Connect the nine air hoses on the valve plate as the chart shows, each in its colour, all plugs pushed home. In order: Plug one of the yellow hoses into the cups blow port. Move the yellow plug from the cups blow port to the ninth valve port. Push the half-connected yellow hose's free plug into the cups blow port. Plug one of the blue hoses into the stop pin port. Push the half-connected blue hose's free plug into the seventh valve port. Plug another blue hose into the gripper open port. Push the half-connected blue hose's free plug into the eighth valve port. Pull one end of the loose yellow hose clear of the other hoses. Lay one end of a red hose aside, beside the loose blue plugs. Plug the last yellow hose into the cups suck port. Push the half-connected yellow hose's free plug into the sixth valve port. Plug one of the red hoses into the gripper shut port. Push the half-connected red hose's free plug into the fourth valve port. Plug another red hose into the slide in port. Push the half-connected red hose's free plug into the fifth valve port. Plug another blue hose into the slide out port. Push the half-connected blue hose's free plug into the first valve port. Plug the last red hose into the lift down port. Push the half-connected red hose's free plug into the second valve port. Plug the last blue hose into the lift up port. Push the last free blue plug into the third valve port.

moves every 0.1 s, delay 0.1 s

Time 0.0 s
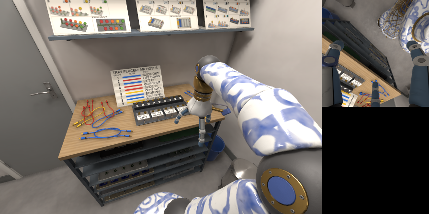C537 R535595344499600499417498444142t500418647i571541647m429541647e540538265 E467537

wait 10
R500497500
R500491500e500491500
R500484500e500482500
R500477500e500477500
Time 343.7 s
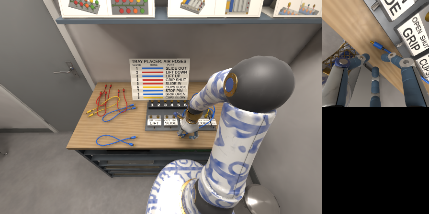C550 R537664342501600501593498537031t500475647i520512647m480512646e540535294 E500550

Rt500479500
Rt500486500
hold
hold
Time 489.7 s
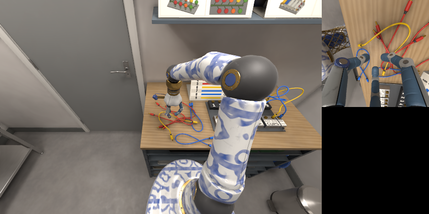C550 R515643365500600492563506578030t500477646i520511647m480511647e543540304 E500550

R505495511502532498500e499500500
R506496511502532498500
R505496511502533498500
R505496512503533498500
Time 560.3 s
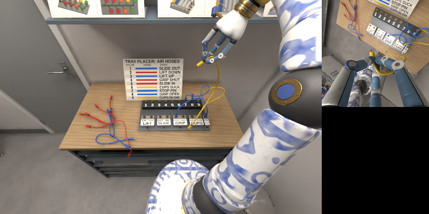C550 R543560364461592503592539497003t500491647i507504646m491507648e558535287 E500550

hold
hold
hold
hold
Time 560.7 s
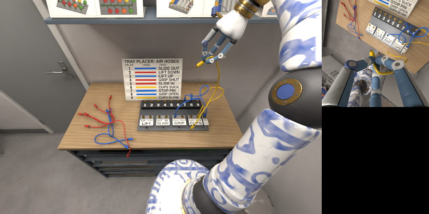C550 R543560364461592503592539497003t500491647i507504646m491507648e558535287 E500550

hold
hold
hold
hold
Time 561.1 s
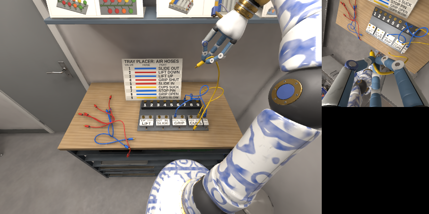C550 R543560364461592503592539497003t500491647i507504646m491507648e558535287 E500550

hold
hold
hold
hold
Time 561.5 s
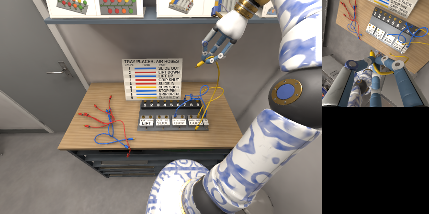C550 R543560364461592503592539497003t500491647i507504646m491507648e558535287 E500550

hold
hold
hold
hold
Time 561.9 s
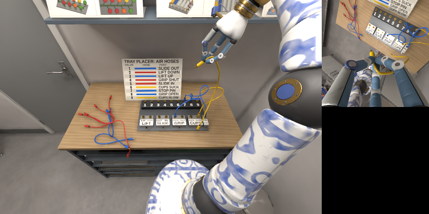C550 R543560364461592503592539497003t500491647i507504646m491507648e558535287 E500550

hold
hold
hold
hold
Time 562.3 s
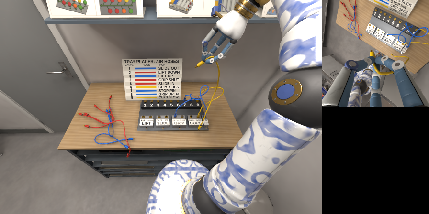C550 R543560364461592503592539497003t500491647i507504646m491507648e558535287 E500550

hold
R496512496500503498500
R492525492500506496500
R490531490499506496500
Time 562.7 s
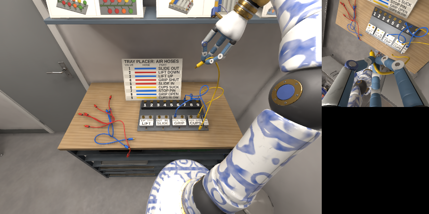C550 R542564363463593504593537495003t500491647i507504646m491507648e554533282 E500550

R491532492499506496500
R495532495500504496500
R496530496500503496500
R497524497500502497500
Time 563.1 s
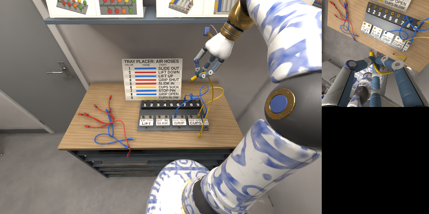C550 R540577360468595505594532488003t500491647i507504646m491507648e546530276 E500550

R499517499500502497500
R500508499
hold
hold
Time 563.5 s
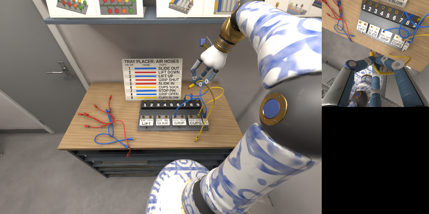C550 R539584360471596506594529486003t500491647i507504646m491507648e544530275 E500550

hold
hold
hold
R501516497499501496500
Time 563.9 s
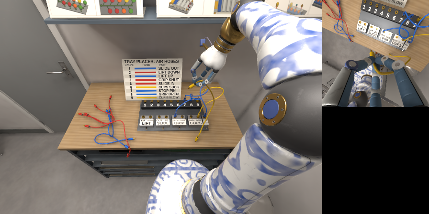C550 R539583360471596506595529486003t500491647i507504646m491507648e544530275 E500550

R502532494498502492500
R503539493498502489500
R504538494498501488500
R505538497498501488500
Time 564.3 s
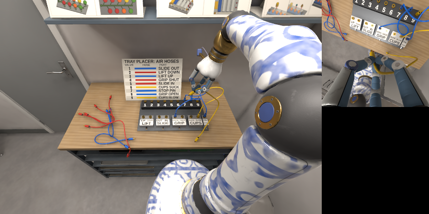C550 R540596358483598504597518483003t500491647i507504646m491507648e542530273 E500550

R505538500498501487500
R505538503498501487500
R506538505497500487500
R508539508496500486500e522509527
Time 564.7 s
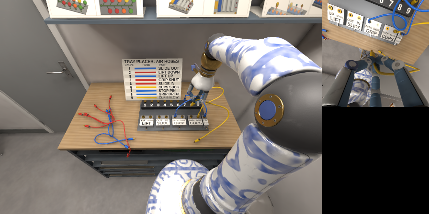C550 R543613358500600500598500482003t500491647i507504646m491507648e546531279 E500550

R508539511496499486500e523512534
R507538514495499486500e520516541
R506536517494499486500
R505529516495499488500
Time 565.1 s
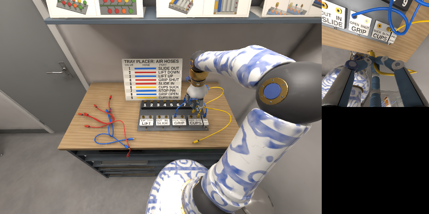C550 R546629362520598492596479484003t500491647i507504646m491507648e555538296 E500550

R503520512496499492500
R501509506
R501503503500500498500
R501500500
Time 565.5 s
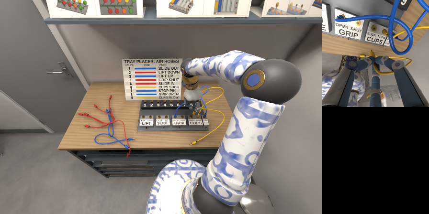C550 R548636367529595487594469486003t500491647i507504646m491507648e555542304 E500550

hold
hold
hold
R502509512499501501500
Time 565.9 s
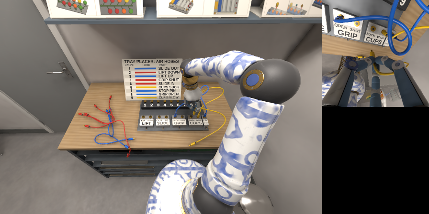C550 R548636367530595488594469486003t500491647i507504646m491507648e555542304 E500550

R504519524499502501500
R506527528499503501500
R505527523
R503517513500501500500e506516516
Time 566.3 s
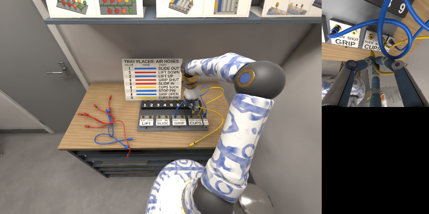C550 R550645375528595485594470483003t500491647i507504646m491507648e557551315 E500550

hold
hold
hold
hold
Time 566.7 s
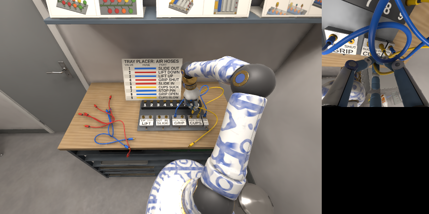C550 R550647378528595485594470483003t500491647i507505646m491507648e558553317 E500550

R500500500
hold
R499501500500503500500
R499505502500508500500
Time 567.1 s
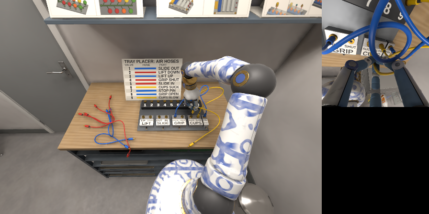C550 R550648377528595485594470482003t500491647i507505646m491507648e558553317 E500550

R500508503500513500500
R500510503500515500500
R500509502500513500500
R500505501500507500500
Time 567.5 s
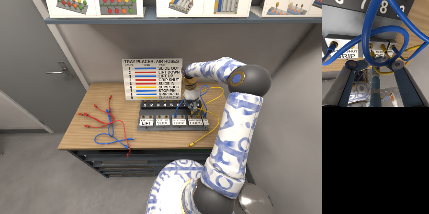C550 R550651378525595480589470466003t500491647i507505646m491507648e558556321 E500550

hold
hold
R500500500500500500500
hold
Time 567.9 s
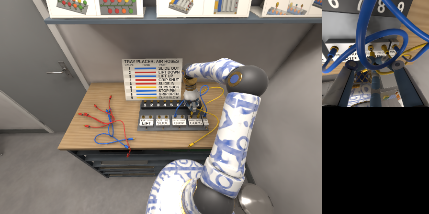C550 R550652378524595479587470462003t500491647i507505646m491507648e558556321 E500550

hold
R500501501
R500503501
R500505501
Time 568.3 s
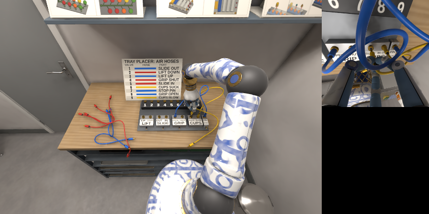C550 R550652378524595479587470462003t500491647i507505646m491507648e558557321 E500550

R500505500
R500504498
R501504497
R501504498
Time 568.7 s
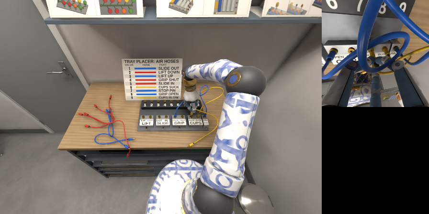C550 R550654378524595479587470462003t500491647i507505646m491507648e558557322 E500550

R500504499
R500503499
hold
hold
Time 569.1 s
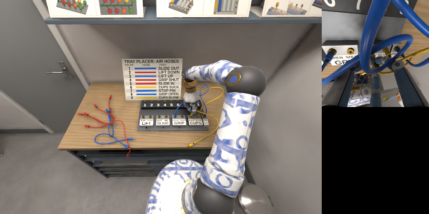C550 R551656378524595479587470462003t500491647i507505646m491507648e558557322 E500550

hold
hold
R500501500
R500502500
R500503500
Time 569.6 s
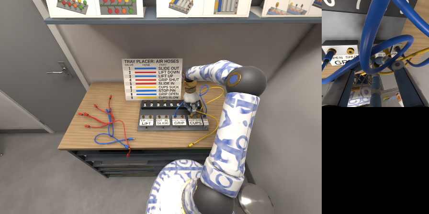C550 R551656378524595479587470462003t500491647i507505646m491507648e558557322 E500550

R500504500t500499499m504495497
R500504500t500498499m506493496
Rt500497498m506491495
Rm506490495
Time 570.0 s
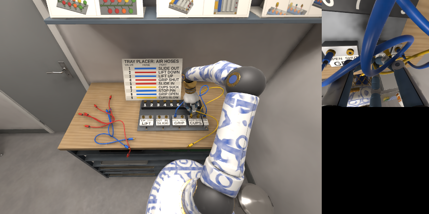C550 R551657377524595479587470462005t500488646i507504646m490506648e558558322 E500550

Rt500501499
Rt500505500m507493495
hold
hold
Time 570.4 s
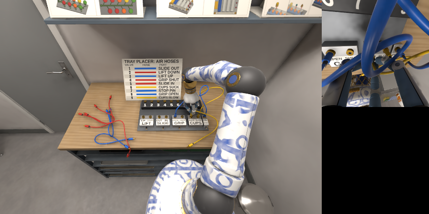C550 R551657378524595479587470462004t500489646i507504646m491505647e558558322 E500550

Rt500503501m504498499
R500501500t500504501m506497498
R500502500m506496498
R499503499m506493496
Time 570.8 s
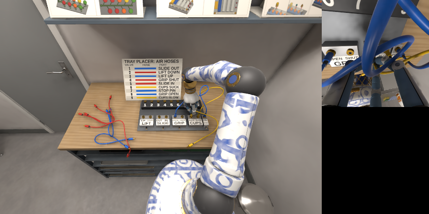C550 R551657378524595479587470462004t500492648i507505646m491509649e558558322 E500550

R499504498t500501498m506489495
R500506498t500498498m505488495
R500508499
R500510500
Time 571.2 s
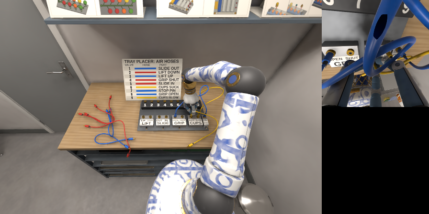C550 R550658377524595480587470462004t500490646i507505646m491507648e558558323 E500550

R500510500
R500509499t500500503m504495498
Rt500503501m506493496
Rt500504501m506491496
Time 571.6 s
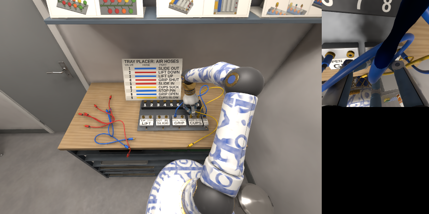C550 R550660378524595480587470462003t500492646i507505646m491509648e558559323 E500550

Rt500501502i500499500m505488495
Rt500499502i500498500
R501505499t500492501i505502500m497497498
R500503500t500484500i511506499m492500497
R499501501500500500500t500480500i515508499m489500497
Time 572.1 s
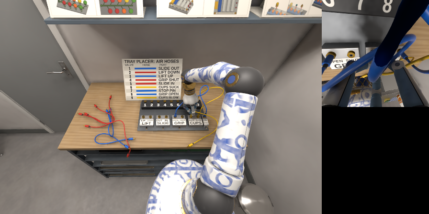C550 R550660378524595480587470462006t500491646i509505646m490510648e558559324 E500550

Rt500483500i514508500m489501498
Rt500492500i510506500m495502501
Rt500501499i503502499m501501500
Rt500518494i480488491m520491491
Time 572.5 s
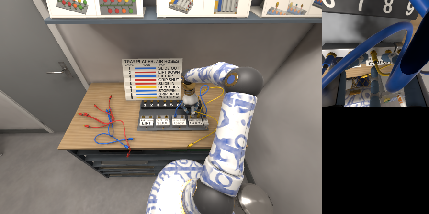C550 R550660378523595480587470462036t500472646i523514646m479510646e558559323 E500550

R500499500t500530486i465479478m533482477
R500496500t500531482i462478471m535480471e503500499
R500500500t500518490i476486483m525486480
Rt500510496i483491490m520490487
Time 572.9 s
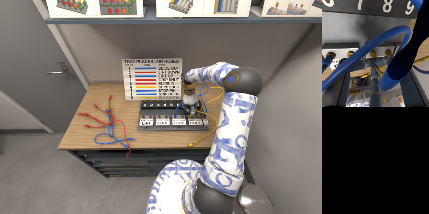C550 R550659377523595480587470462001t500491640i507503639m491503641e559559323 E500550

Rt500504499i489495496m513494493
Rt500500501i495498499m507497497
Rt500495503i501502503m501501501
Rt500494504i503503504m500502502
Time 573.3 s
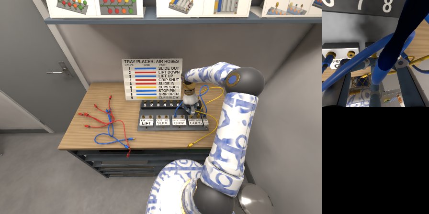C550 R550660377524595480587470462003t500491641i508503641m490504643e559559323 E500550

hold
Rt500494503i505504503m497503502
Rt500497502i504502502m498502502
hold
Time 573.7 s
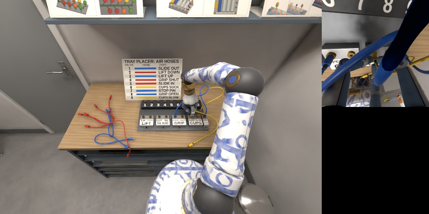C550 R550660377523595480587470462013t500484646i511507645m488507645e559559323 E500550

hold
R500499501
R500497501t500501500
R500495500
R500494500
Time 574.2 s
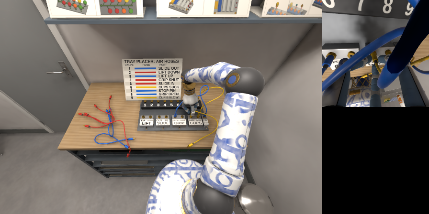C550 R550659378523595480587470462016t500483647i513508646m487508646e559559323 E500550

R500494500i500499500m501499500
R500495500
R500495500
R500494500i499500500
